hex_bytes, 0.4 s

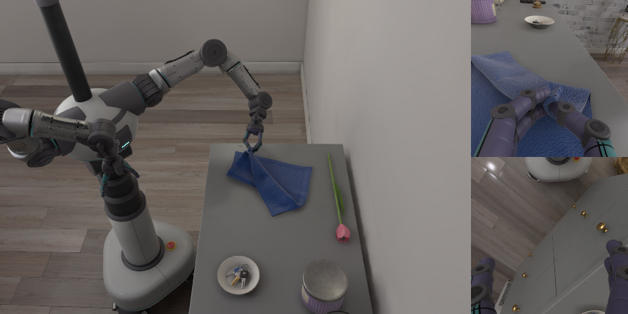R -338 829 716, 0 100 0, 74 0 67, 83, tips 0 -50 96, 8 49 97, -8 49 97. L 12 937 940, -20 32 -92, -98 0 21, 0, tips 0 4 96, 8 -5 97, -8 -5 98. Camera 1009, -3 72 69, 100 4 0

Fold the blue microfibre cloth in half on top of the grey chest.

8008008008008008000008008008008008008008008008006A78E674970E862860FFF800800800800800800800800800
